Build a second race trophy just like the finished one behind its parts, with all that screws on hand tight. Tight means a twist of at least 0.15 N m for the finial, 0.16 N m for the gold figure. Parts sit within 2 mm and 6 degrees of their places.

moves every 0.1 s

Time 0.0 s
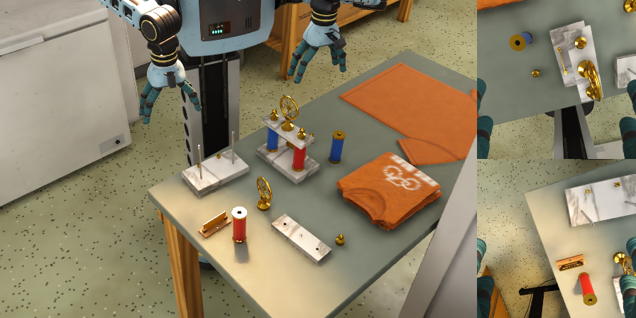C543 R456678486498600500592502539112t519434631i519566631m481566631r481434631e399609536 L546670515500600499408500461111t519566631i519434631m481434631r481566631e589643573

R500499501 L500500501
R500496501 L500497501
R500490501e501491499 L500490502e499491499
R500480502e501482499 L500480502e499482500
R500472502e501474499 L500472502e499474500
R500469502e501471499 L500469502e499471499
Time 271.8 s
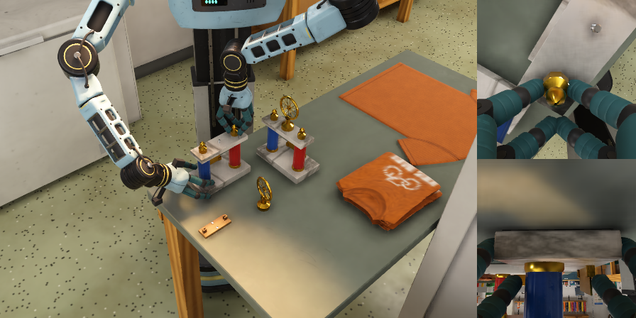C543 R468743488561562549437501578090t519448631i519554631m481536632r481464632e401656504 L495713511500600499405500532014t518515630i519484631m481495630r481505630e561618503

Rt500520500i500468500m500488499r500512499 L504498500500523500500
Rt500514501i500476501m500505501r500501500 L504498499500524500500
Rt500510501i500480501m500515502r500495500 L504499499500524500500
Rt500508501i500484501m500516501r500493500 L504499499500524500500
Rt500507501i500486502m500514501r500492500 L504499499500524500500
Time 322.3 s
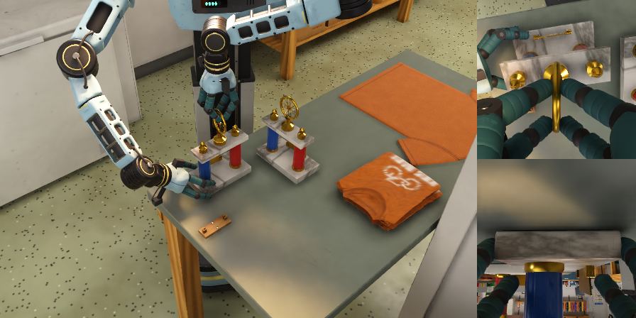C543 R468743488561562549437501578091t519448631i519555630m481544632r481457632e400657504 L485692498500600501587500550004t519510631i519490631m481490631r481510631e557613503

Rt499511501i500481502m500494500r500506500 Lt500509500i500491500m500491500r500509500
Rt500518500i500470500m500482499r500518499 Lt500521500i500477499m500478500r500521500
Rt500523500i500463499m500475498r500525498 Lt500523500i500476500m500476500r500524500
Rt500519500i500469500m500486499r500514499 Lm500482500
Rt500514501i500476501m500501500r500501500
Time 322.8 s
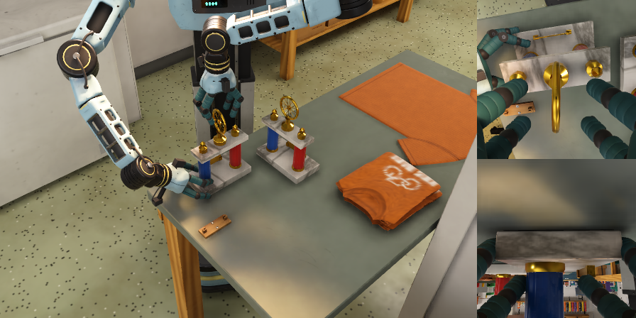C543 R468743488561562549437500578090t519449631i519555631m481525631r481467632e400657504 L485692498500600501587500550051t519534631i519467631m481467631r481533631e557613503

Rt500510501i500481501m500512501r500496500
Rt500508501i500484501m500515501r500493500
Rt500507501i500487502m500513501r500492500
Rt500506501i500489501m500510500r500493500 L502499501500497500500
Rt500505501i500490501m500508500r500494500 L502499500500489500500
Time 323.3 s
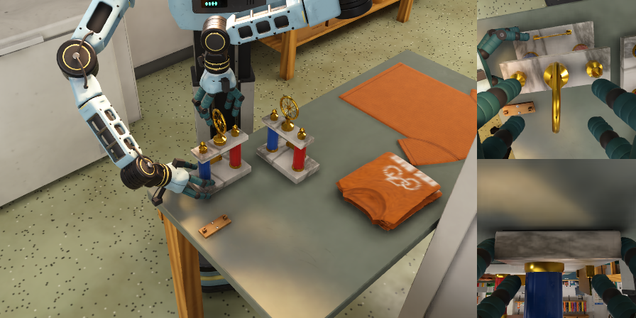C543 R468743488561562549437501578091t519448631i519555630m481541632r481458632e400657504 L485691498500600501586500550057t519536631i519463631m481463631r481537631e557613503

Rt500506501i500489502m500504500r500497500 L502499500500476500500t499501500e499496500
Rt500510501i500482502m500496500r500505500 L501500501499458500500
Rt500516501i500473501m500486500r500514500 L501500501499444500500
Rt500523499i500463498m500475497r500525497 L501500502500436500500
Rt500522500i500466499m500481498r500518498 L501500502500433500500
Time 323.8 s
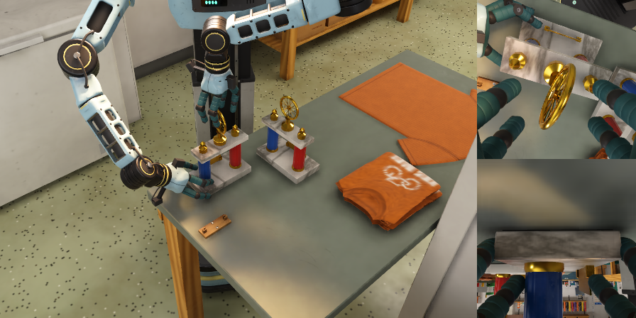C543 R468743488561562549437501578090t519449631i519555631m481533632r481466632e400657504 L485691498500600500546500589058t518537631i519463631m481463631r481537631e557611503

Rt500516500i500473500m500496499r500505499 L501500501500431500500e498495501
Rt500511501i500478501m500510501r500497500 L501499501500431500500
Rt500508501i500482502m500515502r500494500 L500499502499431500500
Rt500507501i500485502m500515501r500492500 L500498502499431500500
Rt500506501i500488502m500512500r500493500 L501499502500431500500
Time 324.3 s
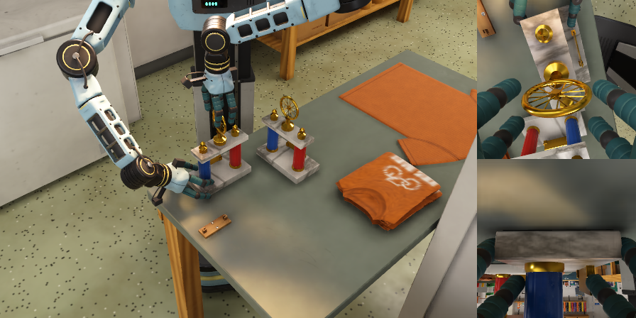C543 R468743488561562549437501578091t519448631i519555630m481535632r481463632e400657504 L484691498500600500463500593058t518537631i519463631m481463631r481537631e556609504

Rt500505501i500489502m500509500r500493500 L501499501500431500500
Ri500491501m500507500r500494500 L501500501500431500500
Rt500508501i500485501m500499500r500501500 L501500501499431500500e497493501
Rt500513501i500477501m500490500r500510500 L501500502499431500500
Rt500521500i500466499m500477498r500522498 L502499502500433500500
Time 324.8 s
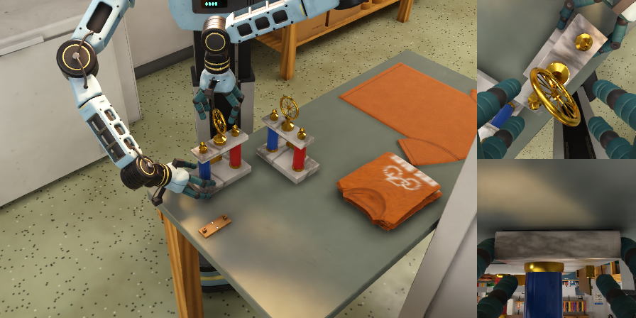C543 R468743488561562549437501578091t519448631i519555631m481542632r481458632e400657504 L483691498500600499401500513058t518537631i519463631m481463631r481537631e555607504

Rt500526499i500460497m500473496r500526496 L501499502500437500500
Rt500520500i500468499m500488498r500512498 L501499501500448500500
Rt500514501i500475501m500505501r500502500 L501499501500467500500
Rt500510501i500480502m500516502r500496501 L500499501500484500500
Rt500508501i500483502m500517502r500493501
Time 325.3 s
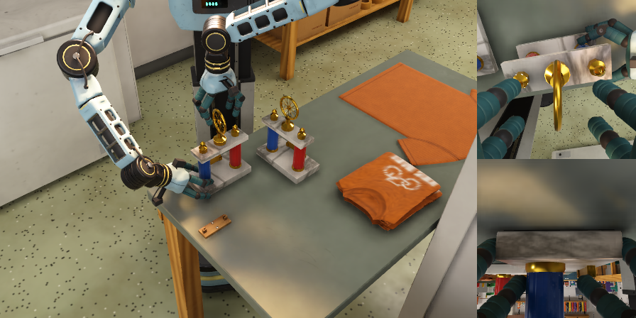C543 R468743488561562549437501578090t519449631i519555630m481529631r481465632e400657504 L484691497500600500413500451058t518537631i519463631m481463631r481537631e554606504

Rt500507501i500486502m500514501r500492500 L501500501t500489500i500511500m500511500r500489500
Rt500506501i500488502m500510500r500492500 Lt500496500i500507500m500507500r500493500
Rt500505500i500490501m500508499r500494499 Lt500497500i500503500m500503500r500497500
Rt500506501i500489502m500504500r500497500 Lt500495500i500505500m500505500r500495500
Rt500510501i500482502m500496500r500505500 Lt500492499i500510498m500510498r500490498
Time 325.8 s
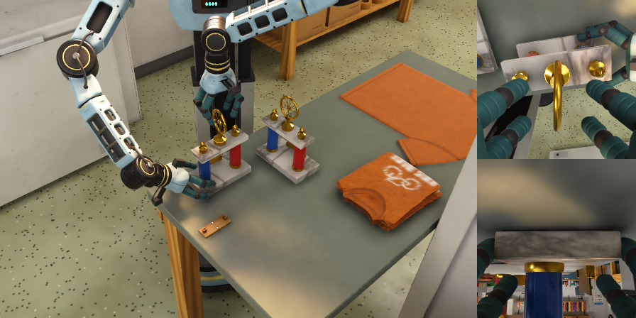C543 R468743488561562549437501578091t519448630i519555630m481545632r481456632e400657504 L484691497500600500413500450045t518531631i519470631m481470631r481530631e554606504

Rt500515501i500474501m500486500r500513500 Lt500497500i500503500m500503500r500497500
Rt500520500i500467499m500480498r500520498 Lt500495500i500508499m500508499r500493499
Rt500518501i500472500m500487499r500513499 Lt500500501i500499501m500498501r500501501
Rt500513501i500478501m500501500r500501500 Lt500491501i500509501m500509501r500491501
Rt500510501i500482501m500510501r500495500 Lt500488500i500511501m500510501r500490501
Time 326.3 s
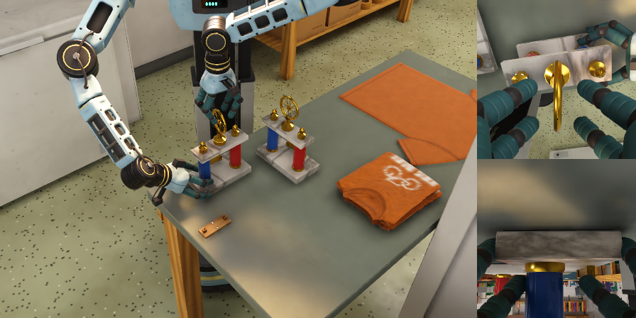C543 R468743488561562549437500578090t519449631i519555630m481529631r481466632e400657504 L484691497500600500413500450030t518524631i519477631m481477631r481523631e554606504

Rt500508501i500485502m500513501r500493500 Lt500488500i500511500m500511500r500489500
Rt500506501i500487502m500511500r500492500 Lt500495498i500508498m500507498r500493498
Rt500505501i500489502m500509500r500493500 Lt500497500i500503500m500504500r500497500
Ri500490502m500507500r500494500 Lt500495498i500508497m500508497r500492497
Rt500507501i500486502m500501500r500499500 Lt500499501i500500501m500501501r500499501
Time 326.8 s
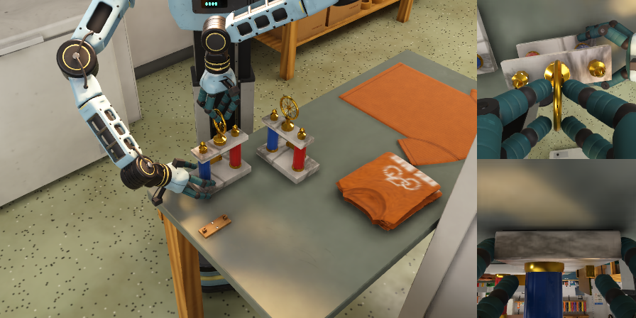C543 R468743488561562549437501578091t519448631i519555631m481543632r481457632e400657504 L484691497500600500413500450007t518512631i519489631m481488631r481512630e554606504

Rt500512501i500479501m500492500r500508500 Lt500496499i500507498m500506498r500493498
Rt500520500i500468499m500480498r500520498 Lt500493497i500512495m500511495r500488495
Rt500527499i500457496m500470495r500530495 Lt500494497i500511495m500510495r500490495
Rt500523500i500464499m500483498r500517498 L501499502500505500500t500497498i500506497m500505498r500494497
Rt500516501i500473501m500501501r500504500 L501499502500517500500t500498499i500504498m500503499r500496498
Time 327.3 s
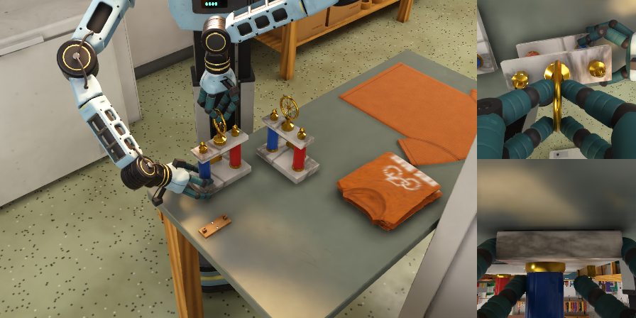C543 R468743488561562549437500578089t519450631i519555630m481521629r481467632e400657504 L484691497500600500413500451002t518510630i519491630m481491630r481510630e554606504

Rt500511500i500478501m500515502r500497500 L501499502500533500500m500502499
Rt500508501i500482501m500518502r500494500 L501499502500549500500t500496499i500507497m500505498r500492497
Rt500507501i500485502m500516501r500492500 L501499502500560500500t500495498i500509496m500507497r500490496e502504499
Rt500506501i500488501m500512500r500492500 L501499501500566501500
Rt500506501i500490502m500509500r500493500 L501499502500569501500i500508496m500506497r500491496
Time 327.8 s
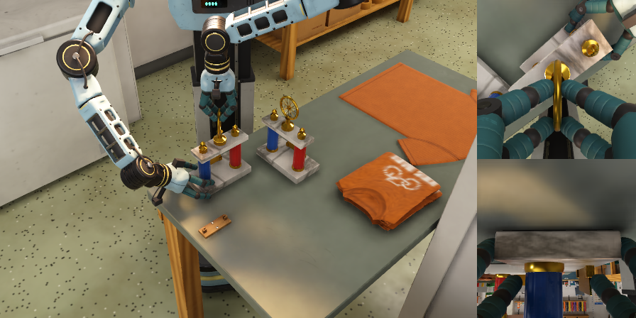C543 R468743488561562549437501578091t519448630i519555630m481539632r481461632e400657504 L484691497501600500400501503003t518510630i519491630m481491630r481510630e555607504

Rt500505501m500506500r500494500 L501499502500569501500t500496499i500507497m500506498r500492497
Rt500507501i500487502m500501500r500499500 L501499502500569500500m500505498r500493497
Rt500511501i500480501m500493500r500508500 L501500502499569500500
Rt500518501i500469500m500482499r500519499 L501500502500569500500t500497499i500506498m500505498r500494498
Rt500525499i500459497m500473496r500528496 L501500502500569501500t500498499i500505498m500503499r500495498e502503500
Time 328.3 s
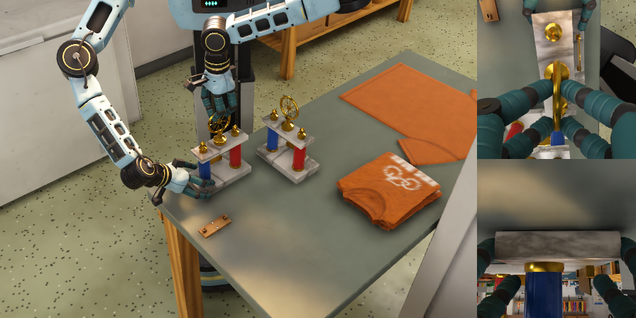C543 R468743488561562549437501578090t519448631i519554631m481538632r481462632e400657504 L484691498500600500453500588003t518510630i519490630m481491630r481510630e556610503

Rt500521500i500467499m500484498r500516498 L501499502500569500500t500499500i500504499m500502499r500497499
Rt500515501i500475501m500501500r500503500 L501499502500570500500t501500500i500503499m500501499r500498499
Rt500510501i500479501m500513502r500496500 L500499502500570500500
Rt500508501i500483502m500516502r500493500 L501500502500569500500t500501500i500502499m500501500r500499500
Rt500507501i500486502m500514501r500492500 L501500502500565500500
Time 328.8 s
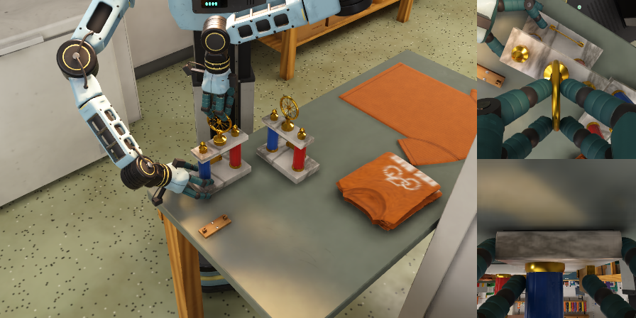C543 R468743488561562549437501578090t519448631i519555630m481534632r481464632e400657504 L485691498500600500546500589005t519510631i519489631m481490630r481510630e557611503

Rt500506501i500488502m500511500r500492500 L501500502500557500500t500499499i500503498m500502499r500498499
Rt500505501i500490502m500508500r500493500 L501499502500543500500t500501501i500499501m500499501r500501501
Ri500489502r500497500 L501499501500526500500t500501501
Rt500509501i500483502m500497500r500503500
Rt500515500i500474500m500487499r500514499 L501500501i500501500
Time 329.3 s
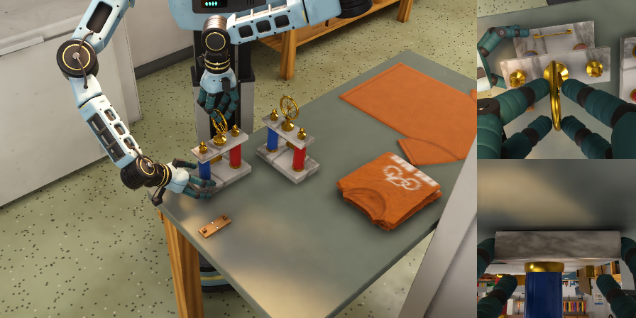C543 R468743488561562549437501578091t519448631i519555631m481544632r481456632e400657504 L485691498500600501586500551008t519512631i519487632m481488631r481512631e557612503

Rt500524500i500462498m500474497r500526497
Rt500525499i500461497m500476496r500524496 Li500502499
Rt500518501i500470500m500493500r500508500 Lt500504500i500498499m500496500r500504500
Rt500511501i500479501m500512502r500497500 Lt500516500i500484499m500484500r500518500
Rt500508501i500482501m500519502r500493500 Lt500525500i500471498m500475500r500527499
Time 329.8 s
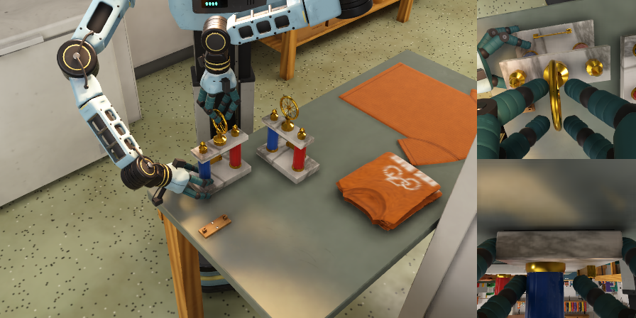C543 R468743488561562549437500578090t519449631i519555630m481525631r481466632e400657504 L485691498500600501587500550017t519517632i519483631m481484632r481517632e557612503

Rt500507501i500485502m500517501r500492500 Li500477499r500521499
Rt500506501i500488502m500512500r500493500 Li500488499r500511499
Rt500506501i500490502m500509500r500493500 Li500498500
Rt500505501i500491502m500507500r500494500 L501499501500499500500
Rt499508501i500485501m500499500r500501500 L501500502500493500500
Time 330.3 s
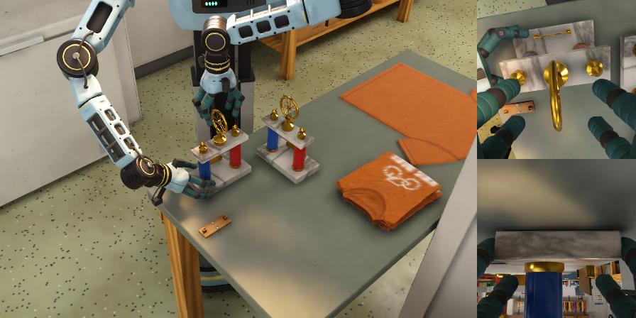C543 R468743488561562549437501578092t519448631i519555631m481545632r481456632e400657504 L485691498500600501586500550058t519537631i519463631m481463631r481537631e557612503

Rt499513501i500477501m500490500r500510500 L501500502500484500500
Rt500521500i500465499m500477498r500523498 L501500502500467500500
Rt500527499i500458497m500472496r500528496 L501500501500451500500e499496500
Rt500521500i500466499m500486498r500514498 L501500501500439500500
Rt500515501i500474501m500504501r500502500 L501500501500434500500
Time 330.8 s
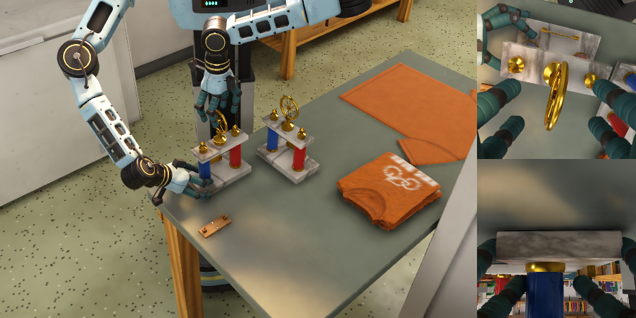C543 R468743488561562549437500578089t518450631i519555631m481521630r481467632e400657504 L485692498500600501554500584058t519537631i519463631m481463631r481537631e557612503

Rt500511501i500479501m500516502r500496500 L501500502500432500500
Rt500508501i500483502m500518502r500493500 L501499502499431500500
Rt500507501i500486502m500515501r500492500 L501499502499431500500e499494501
Rt500506501i500488501m500511500r500493500 L501499501499431500500
Rt500505501i500490501m500508499r500494500 L501500501500431500500
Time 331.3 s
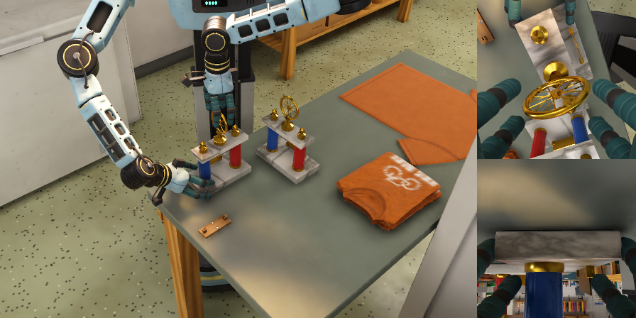C543 R468743488561562549437501578091t518448631i519555631m481541632r481459632e400657504 L484692498500600500463500593058t519537631i519463631m481463631r481537631e556610503

Rt500506501i500488502m500504500r500497500 L501499501500431500500
Rt500510501i500482502m500496500r500504500 L501500502500431500500
Rt500516501i500473501m500486500r500514500 L501499502500431500500e498493501
Rt500524500i500463498m500475497r500525497 L501499502499431500500
Rt500522500i500466499m500482498r500518498 L501499501499432500500
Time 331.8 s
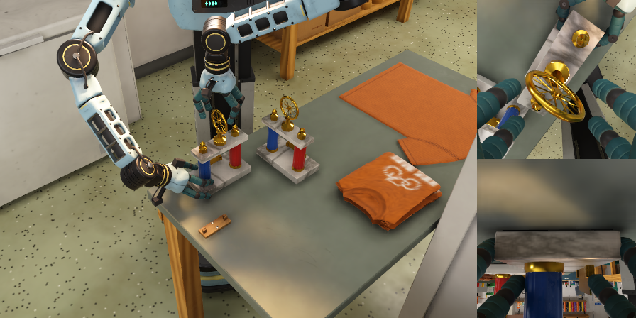C543 R468743488561562549437501578090t518449631i519555631m481532632r481466632e400657504 L484692498500600500403500523058t519537631i519463631m481463631r481537631e555608504

Rt500516500i500473500m500497499r500505499 L501499501500435500500
Rt500511501i500478501m500510501r500498500 L501499501500440500500
Rt500509501i500482502m500515502r500494500 L501499501500457500500
Rt500507501i500485502m500515501r500492500 L501500501
Rt500506501i500488501m500512500r500492500 L501500501500491500500
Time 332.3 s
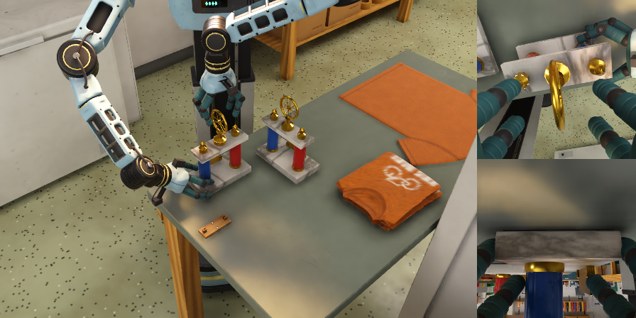C543 R468743488561562549437501578091t519448631i519555631m481537632r481462632e400657504 L484691497500600500412500452058t519537631i519463631m481463631r481537631e555606504

Rt500505501i500489502m500509500r500493500 Lt500495500i500505500m500505500r500495500
Lt500497500i500502500m500502500r500498500
Rt500509501i500484502m500498500r500502500 Lt500492499i500512499m500512499r500488499
Rt500515501i500475501m500487500r500513500 Lt500495500i500505500m500505500r500495500
Rt500524500i499462498m500474497r500526497 Lt500495500i500505500m500505500r500495500
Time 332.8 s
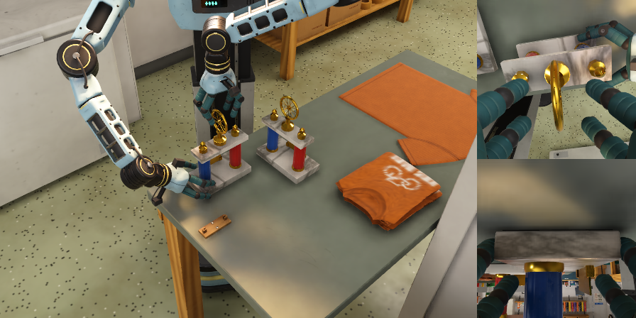C543 R468743488561562549437501578091t519448631i519555631m481541632r481459632e400657504 L484692497500600500413500450043t519530631i519471631m481471631r481529631e555606504

Rt500527499i499457496m500472495r500528495 Lt500499500m500502500r500498500
Rt500521500i499466499m500488498r500512498 Lt500491498i500514497m500514497r500486497
Rt500514501i499474501m500507502r500502500 Lt500497500i500502500m500502500r500497500
Rt500510501i499479501m500518503r500496500 Lt500493499i500509498m500509498r500491498
Rt500508501i499483502m500519502r500493500 Lt500502501i500496501m500496501r500504501
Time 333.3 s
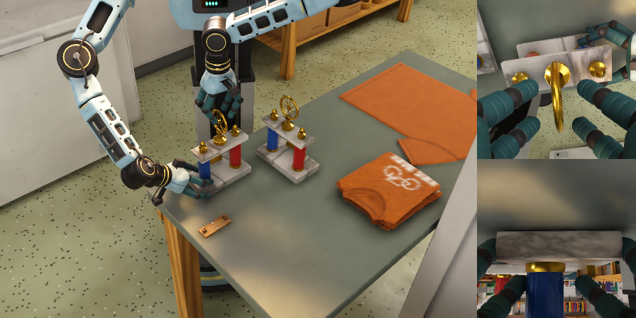C543 R468743488561562549437501578090t519449631i519555630m481528632r481465632e400657504 L484692497500600500413500450030t519524630i519478630m481478630r481522630e555606504

Rt500507501i499486502m500515501r500492500 Lt500497501i500502501m500503501r500498501
Rt500506501i499488502m500511500r500493500 Lt500490501i500509502m500509501r500491502
Rt500505500i499490501m500508499r500493499 Lt500488500i500510501r500490501
Rt500506500i499487501m500504499r500497499 Lt500497499i500503499m500503499r500497499
Rt500511501i499480501m500494500r500506500 Lt500492496i500512495m500513495r500488495
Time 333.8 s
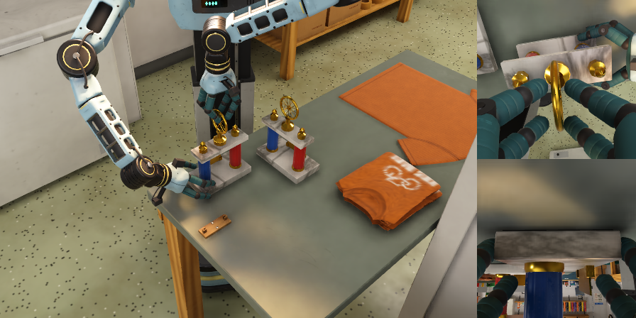C543 R468743488561562549437501578091t519447630i519555630m481545632r481456631e400657504 L484692497500600500413500450012t519514631i519485631m481486631r481515631e555606504

Rt500517501i499472501m500484500r500516500 Lt500497499i500505499m500504499r500495499
Rt500518501 Lt500490497i500514495m500514495r500485495
Rt500514501i499478501m500495500r500505500 Lt500487495i500520490m500519491r500478489
Rt500510501i499482501m500505500r500497500 L501500501500501500500t500485492i500524486m500522487r500475485
Rt500508501i499485502m500510500r500493500 L501500501500511500500t500486493i500522487m500521488r500476486
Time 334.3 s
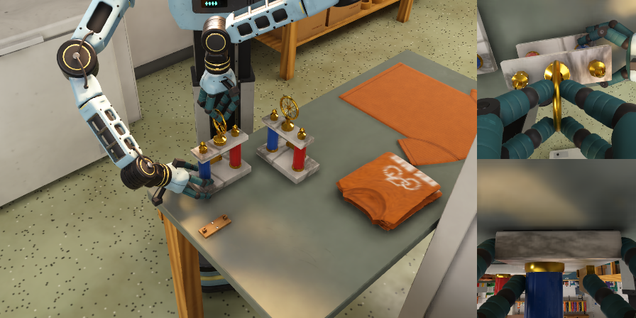C543 R468743488561562549437501578090t519448631i519555630m481533632r481465632e400657504 L484692497500600500413500450001t519509629i519491629m481493629r481510630e555606504

Rt500507501i499487502m500511500r500492500 L501499501500524500500t500488494i500520489m500519489r500478488
Rt500506501i499489502m500509500r500493500 L501499501500542500500
Rt500505500i499490501m500507499r500494499 L501499502500555500500
Rt500507501i499486502m500501500r500499500 L501499502499564501500e501504499
Rt500512501i499479501m500492500r500508500 L501499502500567501500m500518490
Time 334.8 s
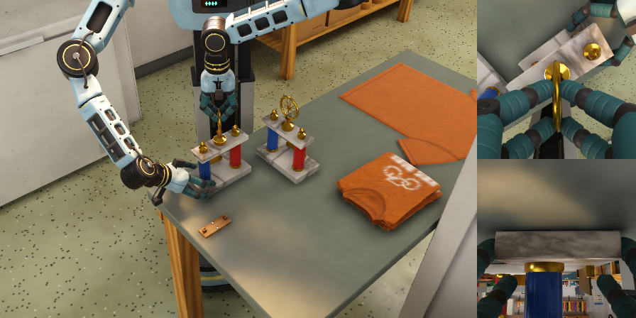C543 R468743488561562549437501578091t519448630i519555631m481545632r481456631e400657504 L483692497500600500400500503001t519509629i519491629m481493629r481510630e555608504

Rt500518501i499470500m500482499r500518499 L500499502500569501500t500489495
Ri499469500m500483499r500517499 L500499502500569500500
Rt500514501i499476501m500494500r500506500 L500499502500569500500
Rt500511500i499481501m500506500r500497500 L500499503500569500500
Rt500508501i499484502m500511501r500494501 L500499503500569500500
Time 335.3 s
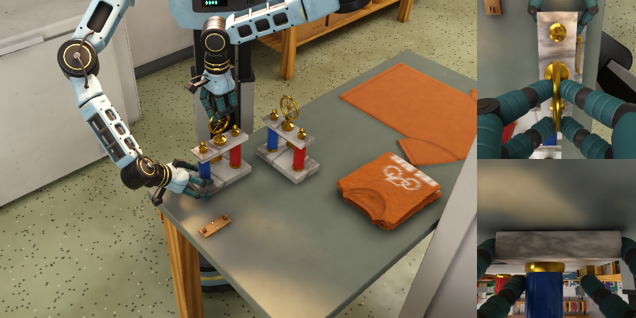C543 R468743488561562549437500578090t519449631i519555630m481531632r481465632e400657504 L484692498500600500445500583001t519509629i519491629m481492629r481510630e556610503

Rt500507501i499487501m500512500r500492500 L500499502500569501500i500519490r500479489
Rt500505501i499488501m500510500r500492500 L501499502500569500500
Ri499490501m500508499r500494499 L501499502500569500500
Ri499489502m500504500r500497500 L501499502500569500500
Rt500509501i499483502m500497500r500503500 L501499502500569500500
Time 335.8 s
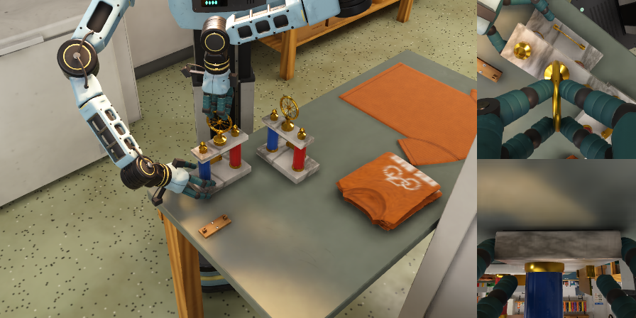C543 R468743488561562549437501578091t518448631i519555630m481545632r481456632e400657504 L485692498500600500537500593001t519509629i519491629m481492629r481510630e556612503

Rt500514501i499476501m500489500r500511500 L501499502500562500500r500480490e501501500
Rt500519501i499468500m500480499r500520499 L501500502500552500500
Rt500517500i499471500m500486499r500514499 L501500502500534500500
Rt500513501i499478501m500498500r500502500 Lt500490496m500517491
Rt500510501i499482502m500508501r500496500 L501500502500507500500
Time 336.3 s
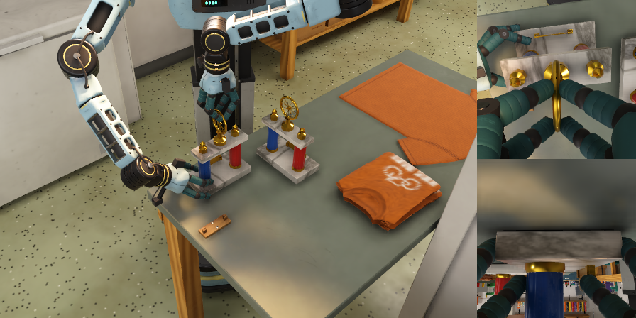C543 R468743488561562549437500578090t518449631i519555630m481529631r481466632e400657504 L485692498500600500586500551001t519509629i519491629m481492629r481510630e557612503

Rt500507501i499485502m500512501r500493500
Rt500506501i499487502m500512500r500492500 Li500518490m500516491r500481490
Rt500505501i499489502m500510500r500492500 Lt500491496i500517491m500515492r500482491
Rt500505500i499491501m500508499r500493499 Lt500495498i500510496m500509496r500490496
Rt500508501i499485502m500501500r500500499 Lt500499500i500501500m500501500r500499500
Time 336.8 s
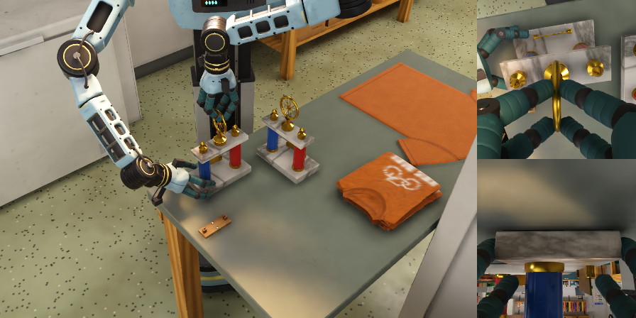C543 R468743488561562549437501578091t518448631i519555631m481544632r481456632e400657504 L485692498500600501587500550001t519509629i519491629m481492629r481510630e557612503

Rt500513501i499477501m500490500r500510500 Lt500502500i500498500m500498500r500502500
Rt500520501i499467500m500479499r500521499 Lt500504500i500496500m500496500r500504500
Rt500520500i499466499m500480498r500520498 Lt500510500i500491500m500490500r500510500
Rt500516501i499474501m500493500r500507500 Lt500523501i500476500m500475501r500523500
Rt500512501i499479501m500506501r500498500 L501499501t500523502i500477501m500476502r500522501
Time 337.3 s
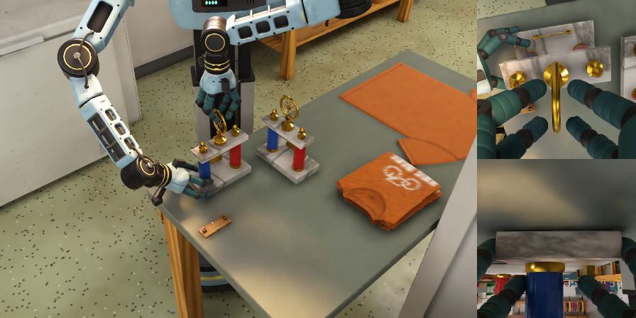C543 R468743488561562549437500578090t518449631i519555631m481527631r481466632e400657504 L485692498500600501587500550024t519521630i519480630m481481630r481520631e557612503

Rt500509500i499483501m500513501r500494500 Lt500516501
Rt500507500i499486501m500513500r500492500 Lr500508500
Rt500506501i499488501m500511500r500492500
Rt500506501i499490501m500509500r500493500 Lt500501500r500502500
Rt500505501i499491501m500507500r500495500
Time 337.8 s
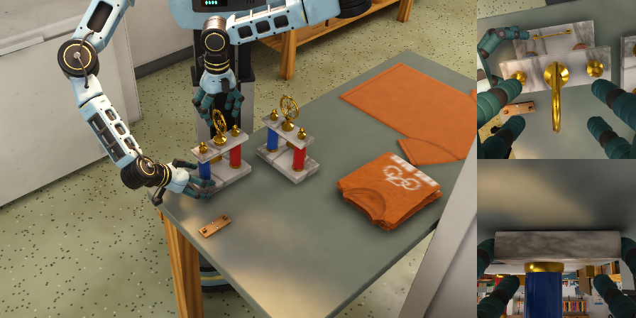C543 R468743488561562549437501578091t518447630i519555630m481543632r481457632e400657504 L485692498500600501587500550056t519536631i519464631m481464631r481536631e557612503

Rt500506501i499489502m500503500r500498500 L501500501500496500500
Rt500510501i499482502m500494500r500506500 L501500501500489500500
Rt500516501i499473501m500484499r500516499 L501500501500476500500
Rt500523500i499462498m500474497r500526497 L502500502500459500500
Rt500520500i499468499m500484498r500516498 L502500502500444500500
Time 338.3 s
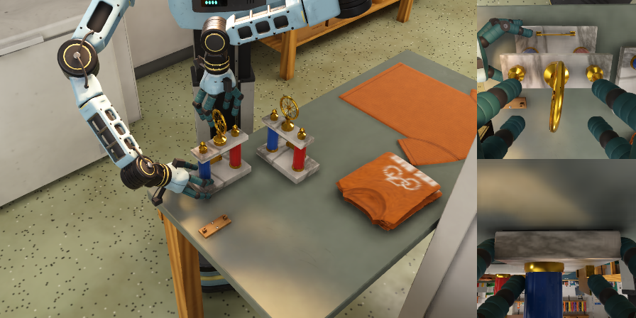C543 R468743488561562549437501578090t518449631i519555631m481532631r481466632e400657504 L485692498500600501574500567056t519537631i519464631m481464631r481537631e557612503

Rt500515501i499475501m500499500r500502500 L502500502500435500500e500496501
Rt500511501i499480501m500512501r500496500 L501499501500432500500
Rt500508501i499483502m500515502r500493501 L500499501499431500500
Rt500507501i499486502m500514501r500492500 L500499501499431500500
Rt500506501i499488501m500511500r500493500 L501500501499431500500
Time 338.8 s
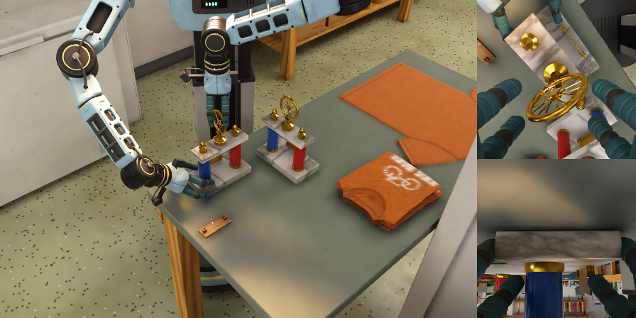C543 R468743488561562549437501578091t518448631i519555630m481538632r481461632e400657504 L484692498500600500491500600057t519537631i519464631m481464631r481537631e556611503

Rt500505501i499490502m500508500r500494500 L501500501500431500500
Rt500506501i499489502m500504500r500497500 L501499502500432501500
Rt500510501i499482502m500496500r500504500 L501499502500431500500e498493501
Rt500516500i499473500m500486499r500514499 L501499502500431500500
Rt500524500i499462498m500474497r500526497 L501500501500431500500
